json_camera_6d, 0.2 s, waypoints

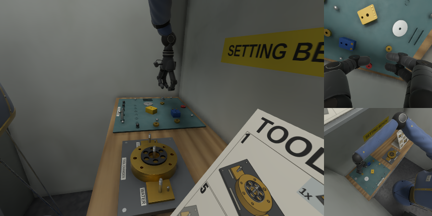R 29 -110 851, -2 92 38, -46 -35 82, 36, tips 0 -30 159, 15 28 160, -15 28 160. Camera 328, 5 -93 -37
{"arm": {"position": [0.029, -0.110, 0.851], "rotation": [-0.888, 0.157, -0.433, -0.460, -0.347, 0.817], "gripper": 0.036, "thumb": [0.000, -0.030, 0.159], "index": [0.015, 0.028, 0.160], "middle": [-0.015, 0.028, 0.160]}}

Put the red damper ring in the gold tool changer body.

{"arm": {"position": [0.074, -0.084, 0.866], "rotation": [-0.896, 0.174, -0.409, -0.445, -0.347, 0.825], "gripper": 0.036, "thumb": [0.000, -0.030, 0.159], "index": [0.015, 0.028, 0.160], "middle": [-0.015, 0.028, 0.160]}}
